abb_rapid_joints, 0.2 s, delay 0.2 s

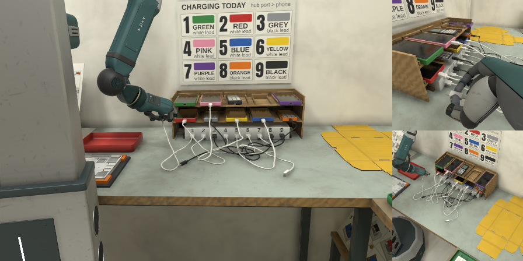R joints 60 75 135 -82 54, 275 -307 911, 63 -12 -77, -19 -98 0, 2, tips 18 34 107, 19 56 108, 7 45 63. Torso joints 854. Base. Camera -742 -262 1178, 95 -14 -29, -15 -99 -3
MoveAbsJ [60.5,75.3,134.6,-82.1,54.3], vmax, fine, tool0;
g_MoveTo 1.6;
Set_thumb [18.2,33.9,106.7];
Set_index [18.9,56.3,108.3];
Set_middle [6.7,44.7,62.7];
Set_torso [853.7];
Set_base [0.0,0.0,0.0];

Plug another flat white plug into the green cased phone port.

MoveAbsJ [62.5,65.4,132.9,-70.6,54.4], vmax, fine, tool0;
g_MoveTo 0.0;
Set_thumb [20.2,54.0,93.7];
Set_index [22.5,37.8,94.7];
Set_middle [6.7,44.8,62.6];
Set_base [0.2,0.0,0.0];
